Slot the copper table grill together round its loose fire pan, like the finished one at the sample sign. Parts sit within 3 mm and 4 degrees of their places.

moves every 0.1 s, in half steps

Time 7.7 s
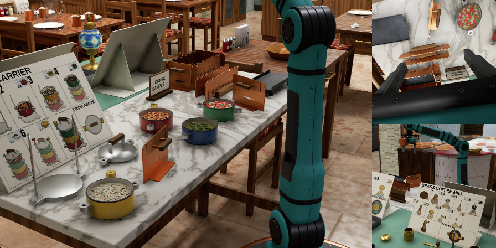C522 R546563688500600500450500413110

R502498496500500500460
R503512494500502500460
R509536487500508500460
R516564480500514500500
R522588474500518500500
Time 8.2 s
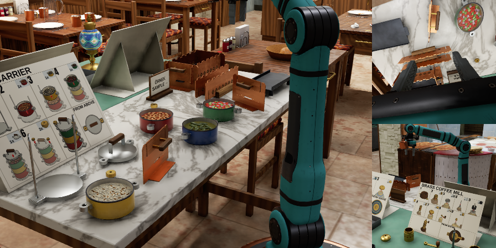C522 R547571686500600500445500416070

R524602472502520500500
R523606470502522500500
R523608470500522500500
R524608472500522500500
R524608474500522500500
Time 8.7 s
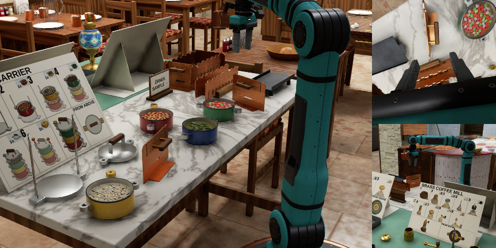C522 R553596681500600500432500427060

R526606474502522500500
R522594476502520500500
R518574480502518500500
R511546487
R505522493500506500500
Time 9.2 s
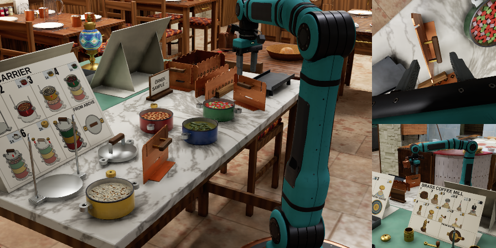C522 R556614677500600500423500437060

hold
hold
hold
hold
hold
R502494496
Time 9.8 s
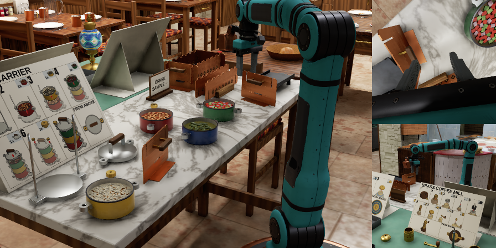C522 R556614677500600500422500437060

hold
hold
hold
R502498500
R517500514500496500500
R535504533500492500500
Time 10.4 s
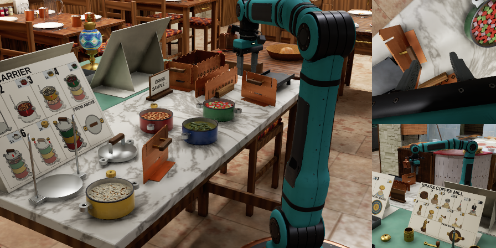C522 R557614677500600500423500437060

R553508551500488500500
R558516559500488500500
R544536546500490500500
R527558528500494500500
R511566509
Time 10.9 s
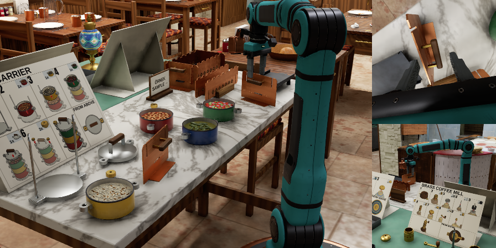C522 R567621688500600499428499431060

R504558502502498500500
R502536498
hold
hold
hold
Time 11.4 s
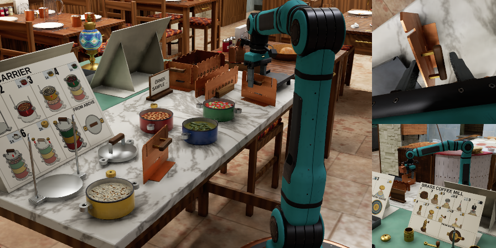C522 R568629688500600500429500430060

R500498498500500500460
R500498498500500500460
R500498498500500500460
R502498498500500500490
R502494498500500500490
R502472498500500500490
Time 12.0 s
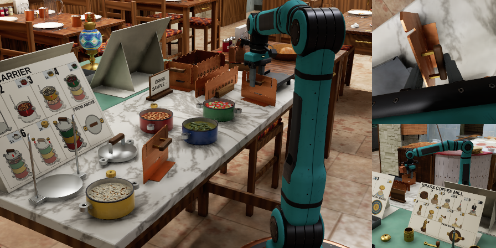C522 R568629689500600500429500430037

R502444498500498500500
R502408500502496500500
R500392504502492500500
R498412524502484500500
R494446547500474500500
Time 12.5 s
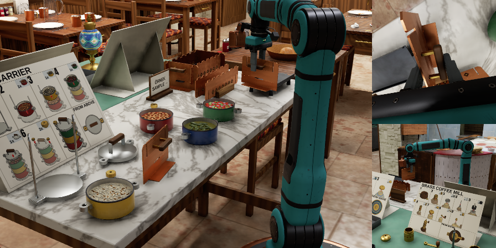C522 R568612690500600500432500427037

R493482555500472500500
R492496547500476500500
R496498526
hold
hold
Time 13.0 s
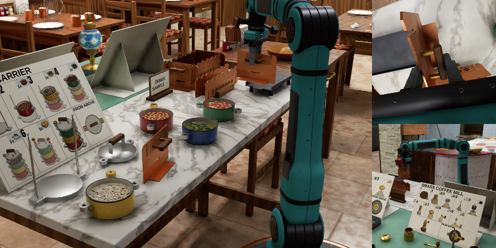C522 R567611699500600500444500417037

hold
R500516498
R500540498
R500558498500498500500
R502560498
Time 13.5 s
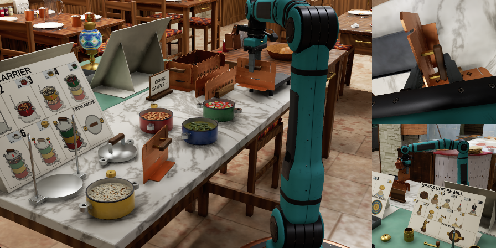C522 R567619700500600500445500417037

R502554500
R504546502
R507534505
R509524509
R511512513
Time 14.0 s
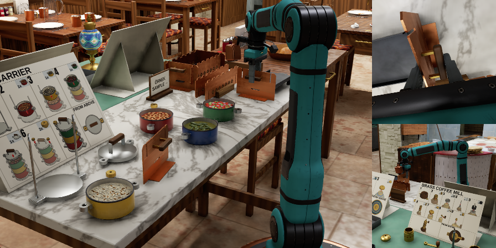C522 R568629701500600500445499417037

R511502515
R513500515
R514500517
R514500517
R514500517
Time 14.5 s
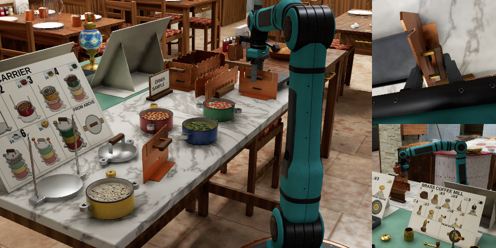C522 R570629705500600500445500417037

hold
hold
R502500500
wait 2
R502502500502500498523
hold
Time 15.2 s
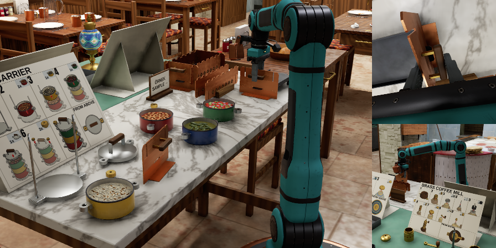C522 R571629706500600500445500417050

R502500500
R500490498
R500468496
R499444494
R492416483500502500500
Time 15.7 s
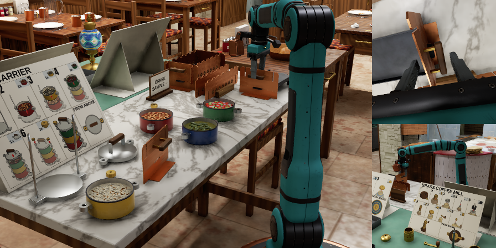C522 R571623706500600500445500417060

R483404465
R466424435500506500500
R453456406500508500500
R444480389500512500500
R441486383500514502500
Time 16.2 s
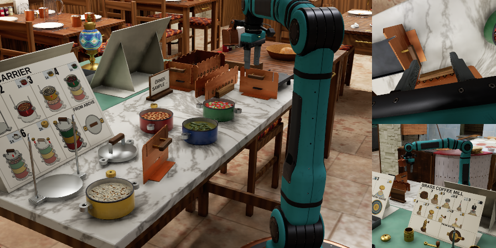C522 R562611689501600500440501420060

R441490383500516502500
R443492385500518502500
R441494385498520500500
R441496385498524500500
R441498385500526500500
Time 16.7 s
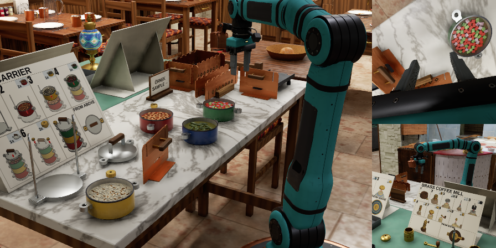C522 R548610663501600500428501431060

R443498385500528502500
R443498385500530502500
R441500385498532502500
R441502385498534502500
R443504385498536502500
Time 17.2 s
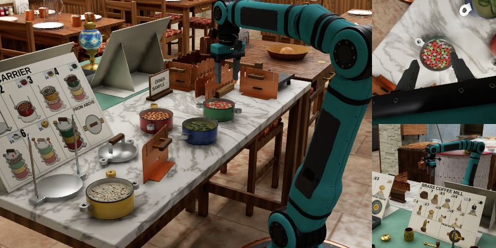C522 R534610637501600500413501451060

R443506385500538502500
R443506385500538502500
R443504385498536502500
R443502385498534502500
R443502385498532502500
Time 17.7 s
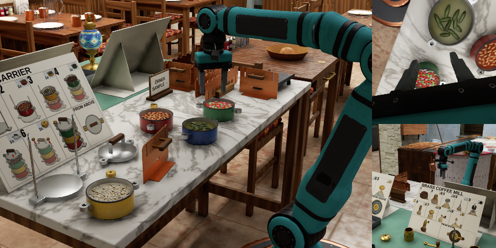C522 R521612611500600501403501477060

R445500384498530500500
R443500385498530500500
R441502385498530502500
R441502385498528502500
R443502385498528502500
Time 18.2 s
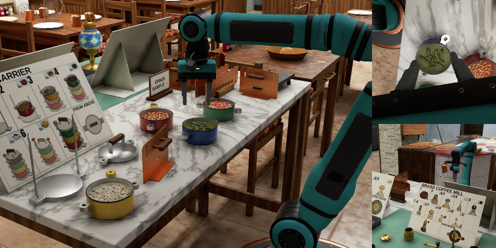C522 R508612585500600501400500500060

R441502385498526500500
R441500385498526500500
R439500385496526500500
R439500385496526502500
R437500385498524502500
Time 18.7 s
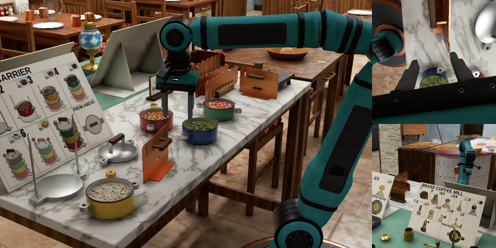C522 R495613559500600501402500521060

R440500389498522502500
R451504406498520500500
R465506429498516500500
R480504460498510500500
hold
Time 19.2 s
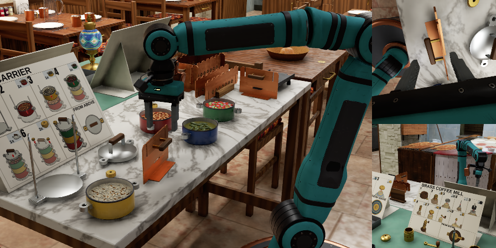C522 R486614543500600501406500533060

hold
hold
hold
R502498498
R502502498
R502516500
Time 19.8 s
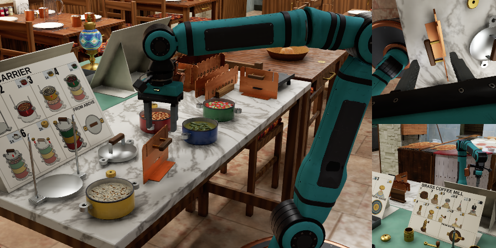C522 R486614542500600500406500533060

R500534500
R500552500
R500560500
R502558500
R502546500
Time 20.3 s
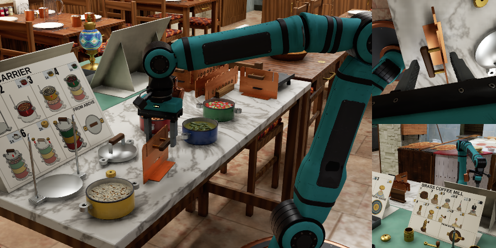C522 R485627543501600500406500533060

R504526500
R502510500
hold
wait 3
R502498502
R504498502
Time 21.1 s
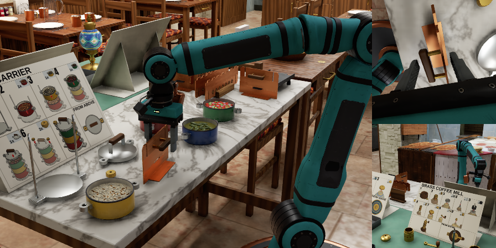C522 R485629543500600500406500533060

hold
hold
hold
R502498500500500500460
R502498500500500500460
R502498500500500500460
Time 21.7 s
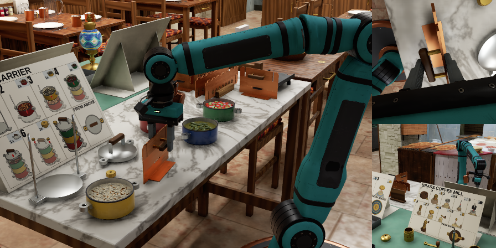C522 R486629543500600500406500533037

R502498500500500500490
R502494500500500500490
R502468502500500500490
R503436506
R510402517500498502500
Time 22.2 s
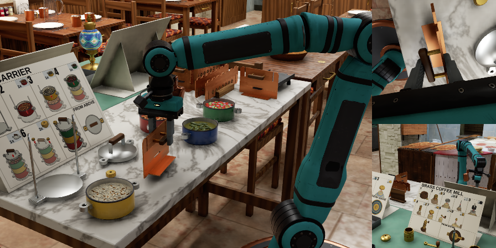C522 R486623544501600500406501533037

R519382530500496502500
R531384553500494502500
R541402575500492500500
R553434596500490500500
R560460607500488500500
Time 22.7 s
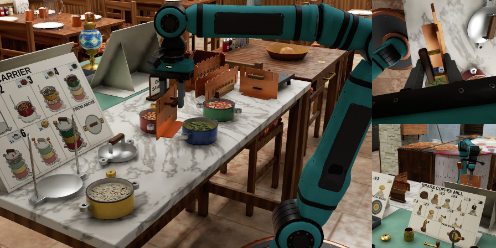C522 R494602559501600499404501527037

R567482614502488502500
R569492616502488502500
R569498616502486500500
R567498614502486500500
R565498615502484500500
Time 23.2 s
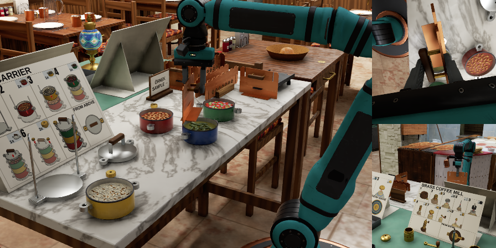C522 R509601585500600499401500517037

R564496613504484500500
R564494613504484500500
R564494613502482500500
R565494615502480500500
R565494617502478500500
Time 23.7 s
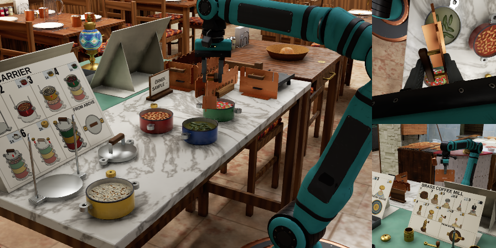C522 R523601610500600499400500502037

R567494618502478500500
R567494618502476500500
R567492620502474500500
R567492620502472500500
R567490620502470500500
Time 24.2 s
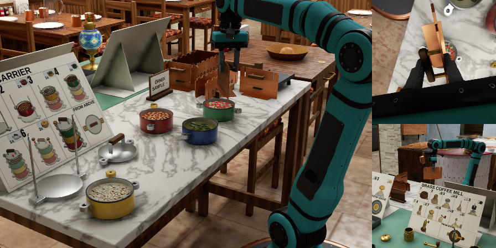C522 R538600637500600499402499482037

R567488620502468500500
R567486618502466500500
R567486618502464500500
R567486618502462500500
R567486618502462500500
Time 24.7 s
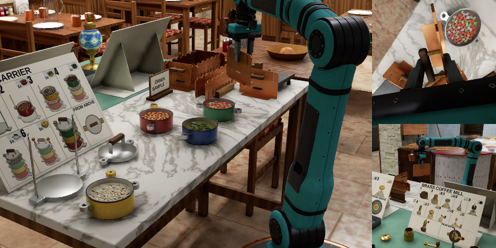C522 R553598664499600500410499455037

R567488618500464498500
R569490618500468498500
R569494618500470500500
R569496618502474500500
R567498616502476500500
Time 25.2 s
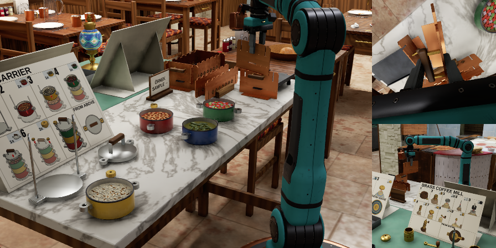C522 R568597691500600500424500435037

R567500616502478500500
R567502616500480500500
R569504616500482500500
R569506616500484500500
R571508616502486500500
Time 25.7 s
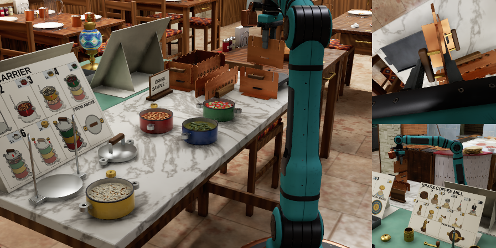C522 R583598718499600500434499425037

R571508616502488500500
R571508614502488500500
R569508614500490500500
R569510614500492500500
R569514614500494500500
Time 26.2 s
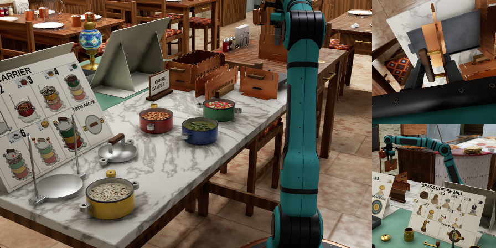C522 R599601744499600500440500420037

R568516610500494500500
R566520606500494500500
R564524603502494500500
R554532585
R540536563500496498500
